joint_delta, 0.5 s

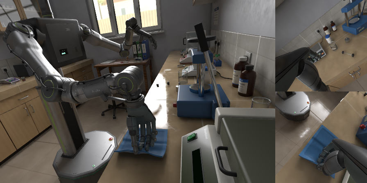R joints 46 28 55 28 -99 -96, 737 -485 32, 8 -57 -82, -1 82 -57, 0, tips 19 43 149, 25 57 142, 6 54 139, -15 65 145, -33 68 130. L joints 32 49 125 49 -108 35, 591 390 269, 0 0 -100, -100 0 0, 114, tips 18 13 147, 25 -124 148, 5 -124 149, -15 -125 145, -33 -123 122. Torso joints 751. Camera 902 -858 409, -31 87 -37, 95 29 -13

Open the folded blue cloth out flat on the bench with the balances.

R506515466508522477500t501518494i499495498m500499500r500500500l500500500 L500500499500500499500
